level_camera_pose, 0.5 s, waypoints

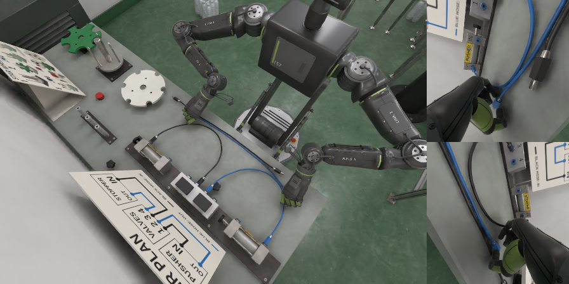R -139 880 517, -50 83 23, -42 0 -91, 14, tips 17 26 106, 17 68 107, 7 43 74, -10 40 66, -22 39 60. L 291 886 121, 32 84 -44, 81 0 59, 15, tips 17 -26 106, 17 -68 107, 6 -44 74, -10 -40 66, -22 -39 59. Base. Camera 885, -3 92 39, 100 3 0
R465720379450583523458500409014t500500500i500500500m500500500r500500500l500500500 L573721280532584456581500559015t500500500i500500500m500500500r500500500l500500500 B500500500

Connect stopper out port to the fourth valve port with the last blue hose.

R464721377450583523458500409015i500501500 L573722280532584456581500559015r500500499
